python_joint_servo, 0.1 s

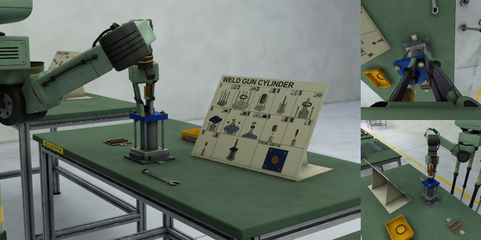R joints 67 113 -72 120 -63 85 163, 628 28 174, 11 10 -99, -96 26 -8, 19. Torso joints 571. Base. Camera -193 -1353 408, 56 81 -17, 82 -57 0
arm.servo_j([1.161, 1.973, -1.248, 2.101, -1.103, 1.479, 2.850])
arm.gripper.move(0.019)
torso.move(0.571)
base.move(0.000, 0.000, 0.000)

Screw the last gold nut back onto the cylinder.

arm.servo_j([1.126, 1.892, -1.211, 2.091, -1.151, 1.556, 2.424])
torso.move(0.570)
